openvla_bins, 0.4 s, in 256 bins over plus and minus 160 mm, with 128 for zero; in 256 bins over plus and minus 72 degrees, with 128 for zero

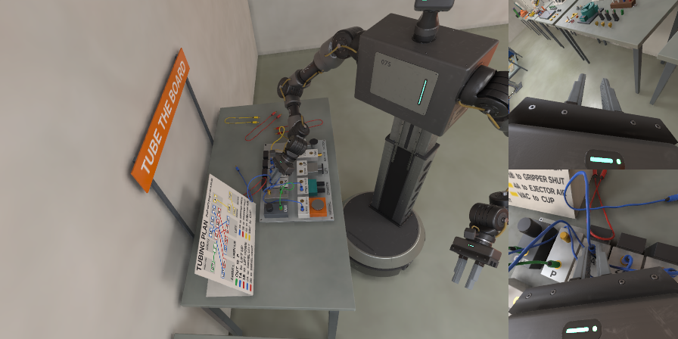R 87 47 1448, -49 74 45, -43 -66 61, 11. L 611 329 892, -40 91 -5, -36 -10 93, 28. Base. Camera 2083, -18 -61 -77

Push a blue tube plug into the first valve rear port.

128 127 128 128 128 127 82 128 128 128 128 128 128 66 128 128 128
